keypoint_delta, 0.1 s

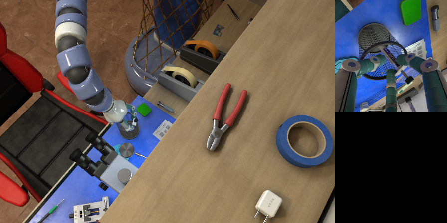R -134 1074 430, 39 92 -3, 92 -39 -10, 23, tips 0 -20 146, 16 10 146, -17 10 146. Camera 1926, 1 91 40, 100 -1 0

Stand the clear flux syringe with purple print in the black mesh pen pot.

R497496500489506502514495500t500493501i506504501m494504501
